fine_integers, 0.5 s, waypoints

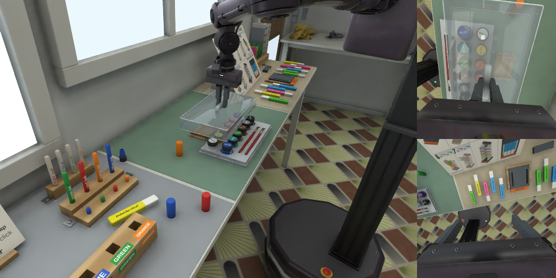R 405 -179 358, 0 0 -100, 11 -99 0, 110. L 403 349 131, 0 1 -100, 97 24 1, 13. Base. Camera -118 1073 529, 53 -67 -52, -77 -64 4
40500,-17852,35848,31339,1724,17,11000,40329,34894,13130,-19397,-24702,-115,1304,0,0,0

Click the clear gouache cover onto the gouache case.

40522,-17866,35825,31341,1723,26,11000,33673,32492,10516,-19537,-24568,56,665,1,5,5
